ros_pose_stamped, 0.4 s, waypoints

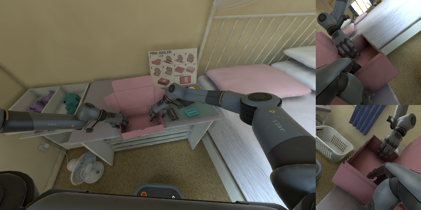R 533 22 792, 0 0 -100, -30 95 0, 54, tips 17 15 124, 29 101 125, 6 70 125, -15 72 121. L 452 245 781, 4 -10 -99, -29 95 -11, 3, tips 17 -39 121, 25 -58 123, 6 -59 123, -14 -59 120. Base. Head 3 48. Camera 125 4 1364, 67 4 -74, 5 -100 0
right_pose: {position: {x: 0.5332, y: 0.0219, z: 0.7915}, orientation: {x: 0.151, y: -0.989, z: 0.002, w: 0.001}}
right_gripper: {position: 0.0538}
right_thumb: {thumb_x: 0.0171, thumb_y: 0.0152, thumb_z: 0.1238}
right_index: {index_x: 0.0285, index_y: 0.1010, index_z: 0.1252}
right_middle: {middle_x: 0.0056, middle_y: 0.0698, middle_z: 0.1247}
right_ring: {ring_x: -0.0148, ring_y: 0.0717, ring_z: 0.1211}
left_pose: {position: {x: 0.4515, y: 0.2448, z: 0.7807}, orientation: {x: -0.148, y: 0.987, z: -0.054, w: 0.010}}
left_gripper: {position: 0.0029}
left_thumb: {thumb_x: 0.0166, thumb_y: -0.0390, thumb_z: 0.1214}
left_index: {index_x: 0.0246, index_y: -0.0582, index_z: 0.1229}
left_middle: {middle_x: 0.0056, middle_y: -0.0585, middle_z: 0.1228}
left_ring: {ring_x: -0.0137, ring_y: -0.0589, ring_z: 0.1202}
base: {forward: 0.0000, left: 0.0000, turn_left: 0.000}
head: {pan: 0.052, tilt: 0.839}

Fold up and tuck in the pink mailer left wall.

right_pose: {position: {x: 0.5366, y: 0.0214, z: 0.7891}, orientation: {x: 0.151, y: -0.989, z: 0.002, w: 0.003}}
right_gripper: {position: 0.0447}
right_thumb: {thumb_x: 0.0171, thumb_y: 0.0200, thumb_z: 0.1238}
right_index: {index_x: 0.0288, index_y: 0.1025, index_z: 0.1250}
right_middle: {middle_x: 0.0056, middle_y: 0.0617, middle_z: 0.1247}
right_ring: {ring_x: -0.0145, ring_y: 0.0635, ring_z: 0.1211}
left_pose: {position: {x: 0.4525, y: 0.2440, z: 0.7705}, orientation: {x: -0.148, y: 0.988, z: -0.052, w: 0.007}}
left_gripper: {position: 0.0000}
left_thumb: {thumb_x: 0.0215, thumb_y: -0.0698, thumb_z: 0.1050}
left_index: {index_x: 0.0235, index_y: -0.0424, index_z: 0.1161}
left_middle: {middle_x: 0.0056, middle_y: -0.0507, middle_z: 0.1195}
left_ring: {ring_x: -0.0136, ring_y: -0.0559, ring_z: 0.1193}
base: {forward: 0.0000, left: 0.0000, turn_left: 0.001}
head: {pan: 0.055, tilt: 0.838}
